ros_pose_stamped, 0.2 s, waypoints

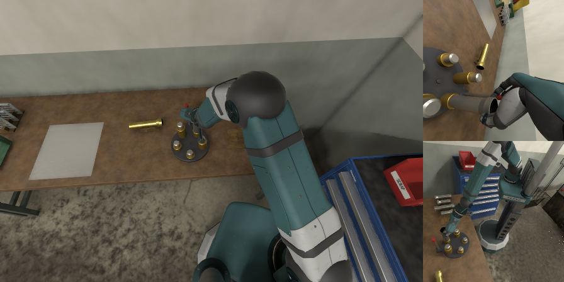R 451 493 1004, 56 -2 -83, -1 100 -2, 25, tips 16 19 124, 16 73 125, 7 45 63. Base. Camera 0 200 1737, 44 20 -88, 42 -91 0
pose: {position: {x: 0.4514, y: 0.4928, z: 1.0036}, orientation: {x: -0.007, y: 0.956, z: -0.010, w: 0.294}}
gripper: {position: 0.0247}
thumb: {thumb_x: 0.0163, thumb_y: 0.0194, thumb_z: 0.1241}
index: {index_x: 0.0159, index_y: 0.0735, index_z: 0.1252}
middle: {middle_x: 0.0065, middle_y: 0.0447, middle_z: 0.0627}
base: {forward: 0.0000, left: 0.0000, turn_left: 0.000}

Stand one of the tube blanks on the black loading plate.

pose: {position: {x: 0.4518, y: 0.4934, z: 1.0081}, orientation: {x: -0.006, y: 0.956, z: -0.010, w: 0.294}}
gripper: {position: 0.0231}
thumb: {thumb_x: 0.0161, thumb_y: 0.0189, thumb_z: 0.1241}
index: {index_x: 0.0158, index_y: 0.0745, index_z: 0.1257}
middle: {middle_x: 0.0065, middle_y: 0.0448, middle_z: 0.0626}
base: {forward: 0.0001, left: 0.0000, turn_left: 0.000}
